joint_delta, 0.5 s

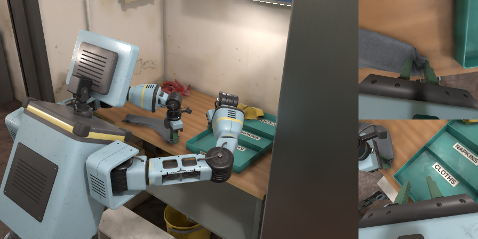R joints 121 50 -72 84 -79 77 -20, 628 -254 139, 32 47 -82, 82 -57 -1, 43. L joints 129 -6 -104 55 -77 85 30, 583 -51 15, 4 5 -100, -49 -87 -6, 29. Torso joints 368. Base. Camera -620 -1073 969, 68 56 -47, 63 -77 0

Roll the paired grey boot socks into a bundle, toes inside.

R500499500498500500499500 L495506499499500497495485 B500500500
